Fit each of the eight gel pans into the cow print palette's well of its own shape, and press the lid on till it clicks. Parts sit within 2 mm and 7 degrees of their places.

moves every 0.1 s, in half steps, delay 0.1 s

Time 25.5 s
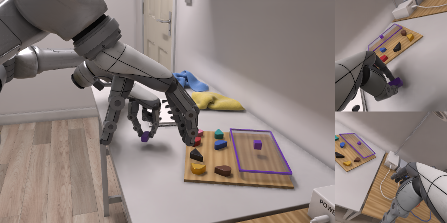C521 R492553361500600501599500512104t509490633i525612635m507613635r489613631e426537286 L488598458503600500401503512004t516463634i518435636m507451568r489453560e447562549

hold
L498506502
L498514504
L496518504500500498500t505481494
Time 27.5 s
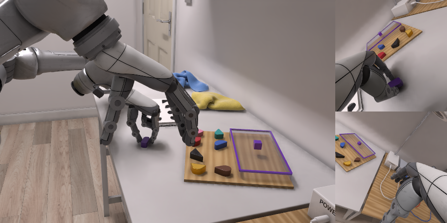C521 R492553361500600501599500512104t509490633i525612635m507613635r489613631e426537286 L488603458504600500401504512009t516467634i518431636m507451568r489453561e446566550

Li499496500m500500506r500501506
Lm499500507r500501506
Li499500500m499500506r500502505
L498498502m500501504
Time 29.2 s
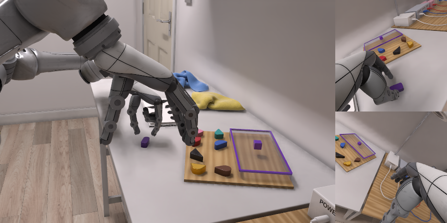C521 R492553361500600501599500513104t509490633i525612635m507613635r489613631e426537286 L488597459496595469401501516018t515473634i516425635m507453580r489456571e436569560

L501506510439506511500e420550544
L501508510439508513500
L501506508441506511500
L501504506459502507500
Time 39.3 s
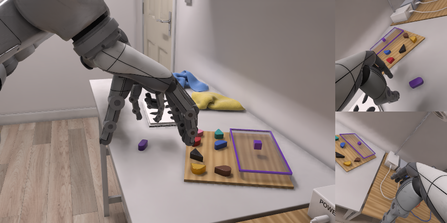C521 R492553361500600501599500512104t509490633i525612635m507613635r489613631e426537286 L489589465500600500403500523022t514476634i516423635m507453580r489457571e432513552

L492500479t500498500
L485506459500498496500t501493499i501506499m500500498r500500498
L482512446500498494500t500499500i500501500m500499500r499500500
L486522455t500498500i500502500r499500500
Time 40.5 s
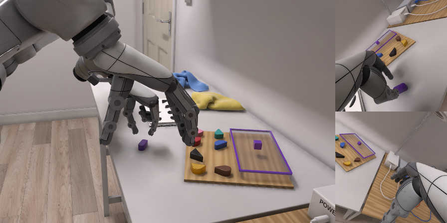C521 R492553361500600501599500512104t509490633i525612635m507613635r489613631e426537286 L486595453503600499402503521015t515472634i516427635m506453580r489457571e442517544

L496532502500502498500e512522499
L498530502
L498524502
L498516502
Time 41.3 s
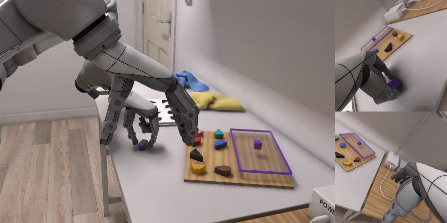C521 R492553361500600501599500512104t509490633i525612635m507613635r489613631e426537286 L486603454504600500402504522016t515472634i516427635m506453580r489457571e445523544

Lt500497500i500503500
Lt501495500i500504500
Li500504500
Lt500496500i500505500
Lt500497500i500505500
Lt500497500i500505500
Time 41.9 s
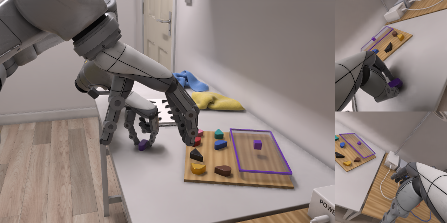C521 R492553361500600501599500512104t509490633i525612635m507613635r489613631e426537286 L486603454504600500402504522009t516467634i516431635m506453580r489457571e445523544

Lt500496500
Lt500494498i501507498m500500499r500500499
Lt501487496i502514495m500500496r500500497
Lt502481493i504520492
L498492500t501481493i503518493m500500497r500500497
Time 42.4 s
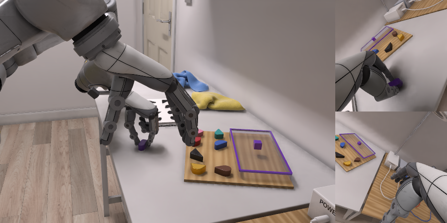C521 R492553361500600501599500512104t509490633i525612635m507613635r489613631e426537286 L486603454504600500402504522005t516465634i517435635m506453578r489457569e445523544

L498482500t502480493i503519493m500500497r500500497
L497466508500496500500t502481494m500500497r500500497
L496452522500490500500t501481494m500500497r500500497
L496448548500480500500t502481494m500500497r500499497e460460525
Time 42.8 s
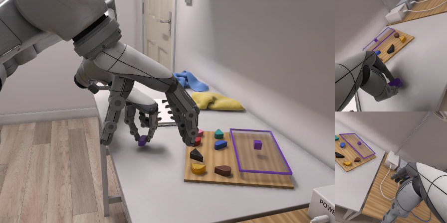C521 R492553361500600501599500512104t509490633i525612635m507613635r489613631e426537286 L486599454504600500402504520004t516465634i517436635m507452575r489456566e444521544

L499456580500466500500t502481493m500500497r500499497e449466536
L504472603500454500500t502481493m500500497r500499497e446480544
L505490615500448500500t502481493m500500497e448494544
L504498619500446500500t502481494m500500497r500499498e452500542
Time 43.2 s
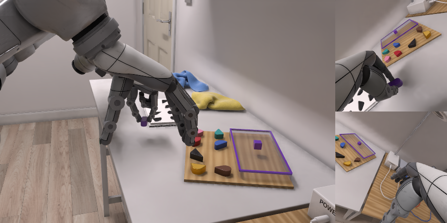C521 R492553361500600501599500512104t509490633i525612635m507613635r489613631e426537286 L487591471504600500400504494004t516464634i517436635m507452571r489455562e434514551

L504500621502446500500t502481494m500500497e453502538
L502500623502446500500t502481494m500499498r500498499e455504534
L500500622502446500500t502481494e455506532
L500498622502444500500t502481493e457506529
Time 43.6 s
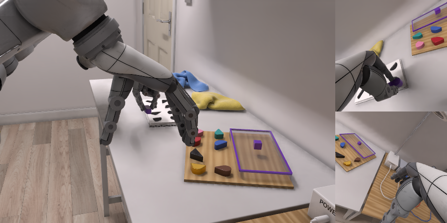C521 R492553361500600501599500513104t509490633i525612635m507613635r489613631e426537286 L488591496504600500410503457005t516464634i517436635m507452568r489454560e423515560

L498500622502444500500t502481493e462506525
L500498622502446500500t502481493e466506521
L502498623504446500500t502481494e470508520
L501502614504450500500t502481494e479510514
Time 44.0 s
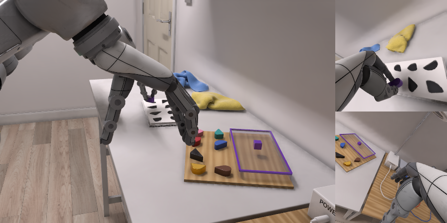C521 R492553361500600501599500513104t509490633i525612635m507613635r489613631e426537286 L488591522503600502433503426005t516464634i517436635m507451568r489453560e413516566

L500508596502458500500t502481494e485510509
L500512568502468500500t502481493
L499516542502480500500t502481493
L500518520502490500500t502481493
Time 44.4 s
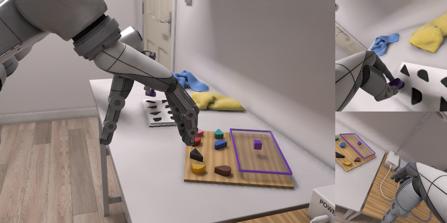C521 R492553361500600501599500512104t509490633i525612635m507613635r489613631e426537286 L489593540502600503455503411005t516464634i517436635m507451568r489453560e409518569

L499520508t502481494
L500516502t502481494
Lt502481494
Lt502481493
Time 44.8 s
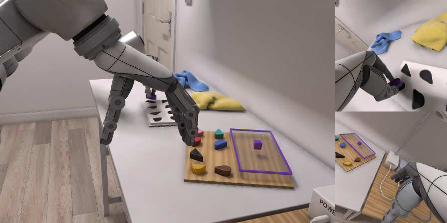C521 R492553361500600501599500512104t509490633i525612635m507613635r489613631e426537286 L489597541501600503457504410005t516464634i517436635m507451568r489453560e410519569

Lt502481493
Lt502481493
L498502502t502481494
L496508502502500500500t502481494
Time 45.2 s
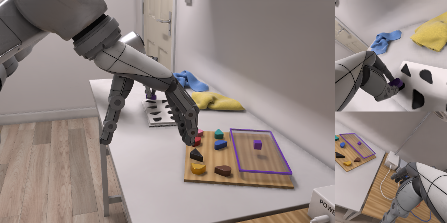C521 R492553361500600501599500512104t509490633i525612635m507613635r489613631e426537286 L489597541501600503457504410005t516464634i517436635m507451568r489453560e410519569

L496514502t502481494
L496516500t502481493
L498514500500502500500t502481493
L498512500t502481493
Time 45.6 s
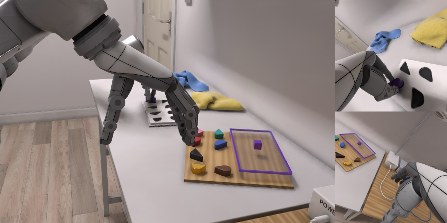C521 R492553361500600501599500512104t509490633i525612635m507613635r489613631e426537286 L489600541501600504457504410005t516464634i517436635m507451568r489453560e411521570

L498508500t502481494
Lt502481494
Lt502481494
Lt502481494
Lt502481494
Lt501490497i502510497
L498504500t500500499i500501500
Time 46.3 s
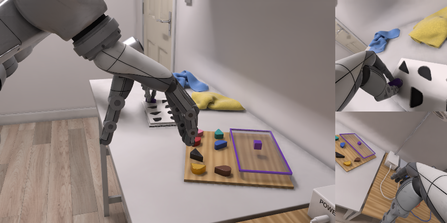C521 R492553361500600501599500512104t509490633i525612635m507613635r489613631e426537286 L489601541501600504456505410005t516464634i517436635m507451568r489453560e411521570

Lt500501500i500499500
L498502500t500501500
Lt500501500i500500499
Lt500502500i500500499
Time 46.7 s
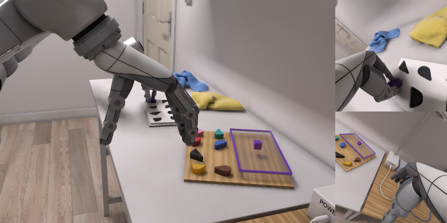C521 R492553361500600501599500512104t509490633i525612635m507613635r489613631e426537286 L489601541501600504457504410007t516465633i517433636m507451568r489453560e411521570

L498500500t499506500i499496499m500500501
Lt498509501i499493500m500499504r500502505
L496492498t498510501m500501507r500503507
L496480496t499508501i500497500m500504506r500503507
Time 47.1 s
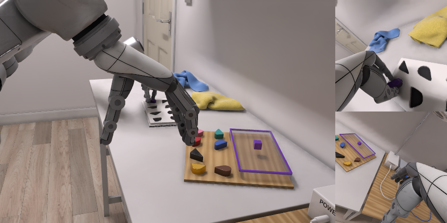C521 R492553361500600501599500512104t509490633i525612635m507613635r489613631e426537286 L489601541501600504457504410012t516468633i516430635m507451569r489454561e411521570

L491476487t499503500m500502506r500501506
L484484473498500498500t500498500i500501500m500500506
L484500471t501497500r500500503
L491512483498500500500m500500502
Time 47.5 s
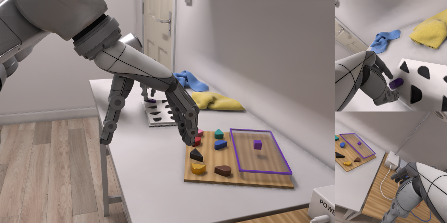C521 R492553361500600501599500512104t509490633i525612635m507613635r489613631e426537286 L487598538502600504457504410019t514475634i516426635m507454577r489456570e411520569

L496514496m500500501
Lt500499500
L498506500
Le506496497
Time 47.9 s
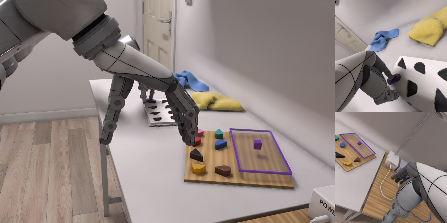C521 R492552361500600501599500512104t509490633i525612635m507613635r489613631e426537286 L486599536502600503457504410016t515472634i516426635m507453580r489457571e412521569

hold
Li500501501
hold
L498500502t500502500i501499501
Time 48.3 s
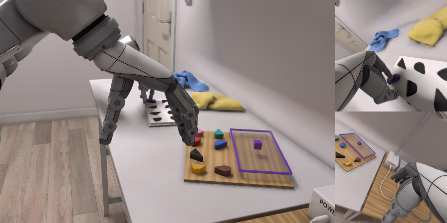C521 R492553361500600501599500513104t509490633i525612635m507613635r489613631e426537286 L486599536503600504457504410016t515472634i516426635m507453580r489457571e412520569

L498488500
L509474489498504502500i501498500
L527460468500508500500i500499499
L549462440500514500500
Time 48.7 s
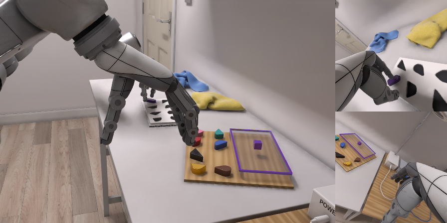C521 R492553361500600501599500512104t509490633i525612635m507613635r489613631e426537286 L488596534502600503455503411018t515474634i517425636m507453580r489457571e412519568

L569476417500520500500i499500500e575482448
L582488404500524500500e585488439
L586494401500526498500e588494433
L585494399500528498500e584502433
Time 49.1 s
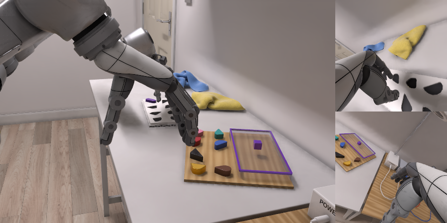C521 R492553361500600501599500512104t509490633i525612635m507613635r489613631e426537286 L503591517502600503443503418019t515474634i516425636m507453580r489457571e425515559

L583494396500528498500e578504428
L581496396498528498500e572508426
L581496396498526498500
L581498396498526498500
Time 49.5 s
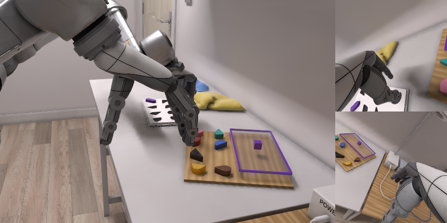C521 R492553361500600501599500512104t509490633i525612635m507613635r489613631e426537286 L520591495502600503428503431019t515474634i516425636m507453580r489457571e441515544

L583500396498526498500
L578500406498526498500e555522420
L567502419500522496500e544518429
L549502442500516496500e531518446
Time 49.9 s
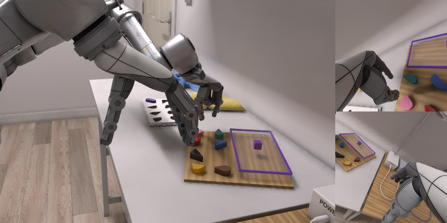C521 R492553361500600501599500512104t509490633i525612635m507613635r489613631e426537286 L537591474501600502417502445019t515474634i516425636m507453580r489457571e454519527

L531506462498512496500
L515510483
L504514494498502498500
L500512500
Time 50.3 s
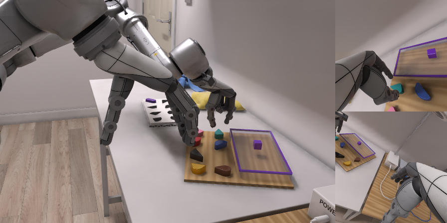C521 R492553361500600501599500512104t509490633i525612635m507613635r489613631e426537286 L543593467503600502413503451019t515474634i516425636m507453580r489457571e458522519

L500506502
hold
hold
hold
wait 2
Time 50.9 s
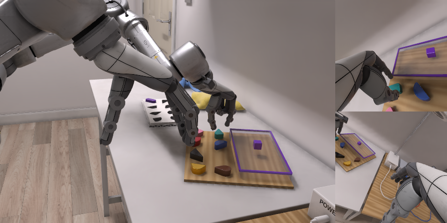C521 R492553361500600501599500512104t509490633i525612635m507613635r489613631e426537286 L543594467503600502413504451019t515474634i516425636m507453580r489457571e459523518

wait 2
L496508504
L496518504
L498526504
L500524502
L498520502
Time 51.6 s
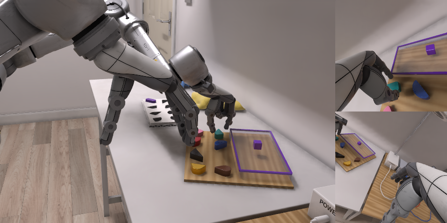C521 R492553361500600501599500512104t509490633i525612635m507613635r489613631e426537286 L543598467503600502413504451019t515474634i516425636m507453580r489457571e460525519

L496512500
L496506500
hold
hold
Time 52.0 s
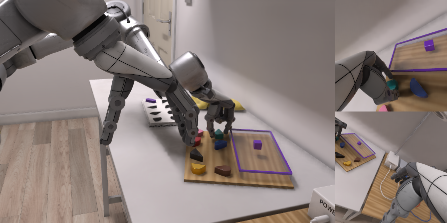C521 R492553361500600501599500512104t509490633i525612635m507613635r489613631e426537286 L543601467503600502413504451019t515474634i516425636m507453580r489457571e460527519

hold
Lt500497500i500505499
Lt501496500i500507499
Lt501496500i500506500
Lt501496500i500504500
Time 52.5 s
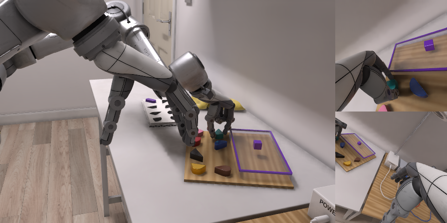C521 R492553361500600501599500512104t509490633i525612635m507613635r489613631e426537286 L543601467503600502413504451013t515471634i516429635m507453580r489457571e460527519

Lt499500500i500501500
Lt500493499i501507498m500500499r500500499
Lt501487497i502513496m500500496r500500497
Lt501483495i502516495
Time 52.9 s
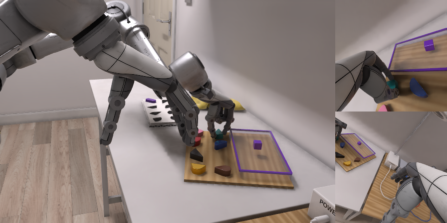C521 R492553361500600501599500512104t509490633i525612635m507613635r489613631e426537286 L543601467503600502413504451012t515470634i517431635m507453579r489457571e460527519

L498492502t501483495m500500496r500500497
L498482502t502482494i503517494m500500497r500500497
L496472502t501482495i503518494m500500497r500500497
L494464503500502500500t501482495m500500497r500500497e494478500
